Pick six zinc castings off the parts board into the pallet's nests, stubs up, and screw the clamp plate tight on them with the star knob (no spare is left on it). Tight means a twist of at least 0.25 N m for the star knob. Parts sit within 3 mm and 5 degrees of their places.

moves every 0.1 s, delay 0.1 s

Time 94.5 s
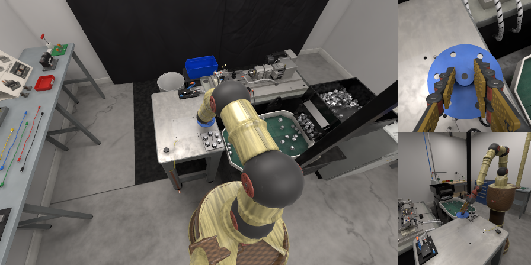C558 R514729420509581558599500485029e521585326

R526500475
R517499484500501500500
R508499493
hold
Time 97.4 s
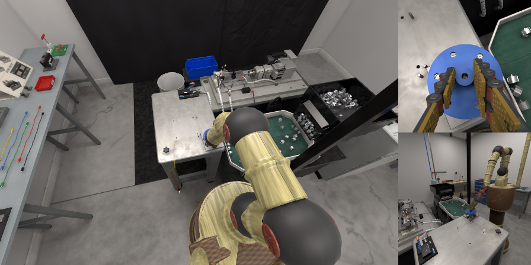C558 R524735391509581558599500484029e528586304

hold
R501503499
R501509499e498508509
R501512499e498510513
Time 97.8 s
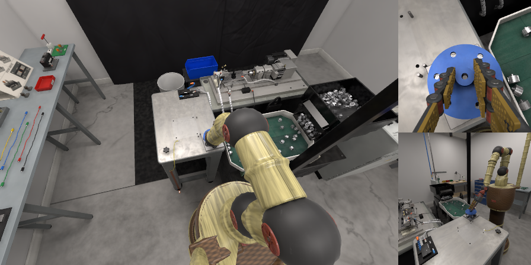C558 R524737391509581558599500484029e528587304

R501510500e498508512
R501507500e498506511
R501506499500500500515e498504510
R501503498e498503508
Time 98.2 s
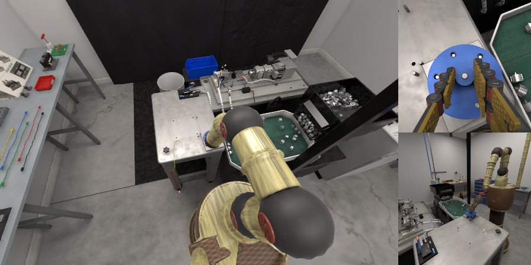C558 R524741391509581558599500485029e527590308

Re499502506
R501499499
hold
hold
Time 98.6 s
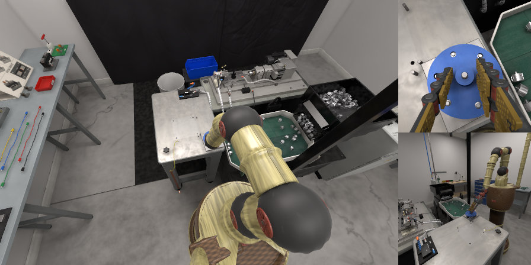C558 R524743391509581558599500485042e527591310

hold
hold
R501492499
R500484498500499500514
R494472497499499500500
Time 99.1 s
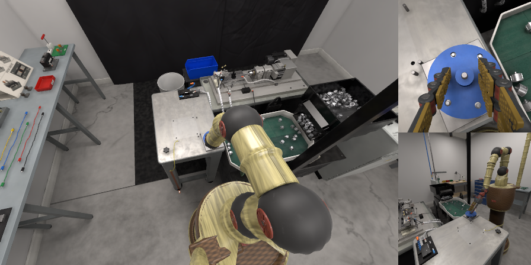C558 R524741391509581558599500485044e527590309

R485467494497499499500
R468474492493498498500
R453490487489497497500
R443500486487496496500
